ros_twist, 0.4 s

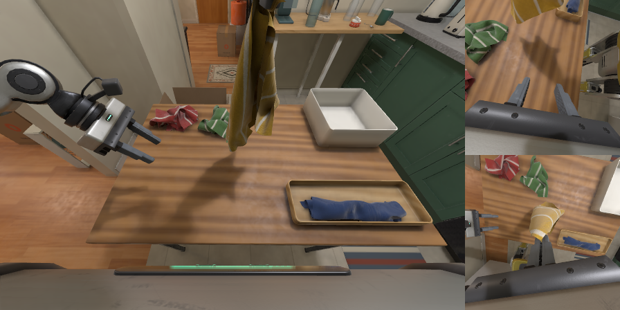R 410 -53 1294, 8 7 -99, 39 -92 -3, 2. L 352 203 1031, 0 -57 -82, -100 -1 0, 50. Base. Head 0 54. Camera 113 0 1338, 58 0 -81, 0 -100 0

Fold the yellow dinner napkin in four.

right_twist: {linear: {x: 0.001, y: 0.006, z: 0.008}, angular: {x: 0.00, y: 0.06, z: -0.57}}
right_gripper: {position: 0.000}
left_twist: {linear: {x: 0.000, y: 0.000, z: 0.000}, angular: {x: 0.00, y: 0.00, z: 0.00}}
left_gripper: {position: 0.050}
cmd_vel: {linear: {x: 0.000, y: 0.000}, angular: {z: 0.000}}
head: {pan: 0.00, tilt: 0.00}
